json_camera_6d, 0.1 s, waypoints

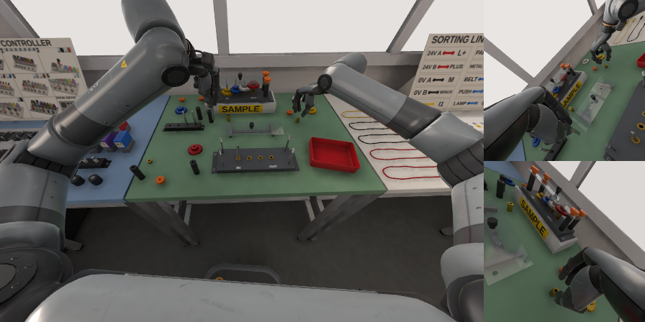R 242 -205 664, 0 63 77, -43 -70 57, 21, tips 17 28 123, 25 66 125, 6 65 124, -13 40 67. L -88 -172 466, 0 60 80, -34 75 -56, 0, tips 17 -40 123, 24 -51 124, 6 -55 124, -14 -43 56. Base. Camera 1251, 0 -62 -78
{"right": {"position": [0.242, -0.205, 0.664], "rotation": [-0.904, 0.333, -0.270, -0.428, -0.699, 0.573], "gripper": 0.021, "thumb": [0.017, 0.028, 0.123], "index": [0.025, 0.066, 0.125], "middle": [0.006, 0.065, 0.124], "ring": [-0.013, 0.040, 0.067]}, "left": {"position": [-0.088, -0.172, 0.466], "rotation": [0.939, 0.275, -0.208, -0.345, 0.750, -0.564], "gripper": 0.000, "thumb": [0.017, -0.040, 0.123], "index": [0.024, -0.051, 0.124], "middle": [0.006, -0.055, 0.124], "ring": [-0.014, -0.043, 0.056]}, "base": [0.000, 0.000, 0.000]}

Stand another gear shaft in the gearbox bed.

{"right": {"position": [0.241, -0.205, 0.664], "rotation": [-0.904, 0.332, -0.270, -0.428, -0.699, 0.573], "gripper": 0.021, "thumb": [0.016, 0.028, 0.123], "index": [0.025, 0.065, 0.125], "middle": [0.006, 0.065, 0.124], "ring": [-0.013, 0.040, 0.067]}, "left": {"position": [0.006, -0.107, 0.454], "rotation": [0.932, 0.280, -0.230, -0.362, 0.728, -0.582], "gripper": 0.000, "thumb": [0.017, -0.046, 0.121], "index": [0.024, -0.049, 0.123], "middle": [0.006, -0.050, 0.122], "ring": [-0.013, -0.043, 0.056]}, "base": [0.000, 0.000, 0.000]}
